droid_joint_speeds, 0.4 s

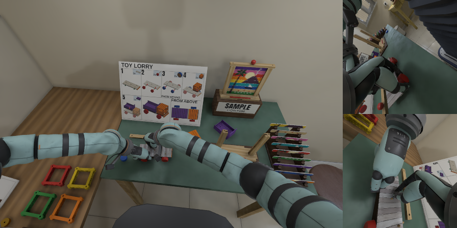R joints 43 3 -60 68 48 -57 21, 418 132 37, 0 0 -100, 52 85 0, 0, tips 13 34 104, 14 43 104, 5 37 59. L joints 41 56 -78 101 83 -30 -37, 364 159 21, 17 1 -99, -6 100 0, 15, tips 13 -20 105, 13 -58 105, 6 -38 55. Torso joints 359. Base. Head 6 49. Camera 85 9 685, 63 6 -77, 10 -100 0

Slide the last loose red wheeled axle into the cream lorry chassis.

[0.00, 0.00, 0.00, 0.00, 0.00, 0.00, 0.00, 0.98, 0.000, -0.016, 0.004, -0.003, 0.013, 0.005, 0.000, 0.000, 0.005, 0.00, 0.00, 0.00, -0.01, 0.01, 0.00, -0.01, 0.81, -0.001, 0.018, 0.003, -0.001, -0.017, 0.003, 0.000, 0.000, 0.000, 0.000, 0.000, 0.000, 0.000, 0.00, 0.00]
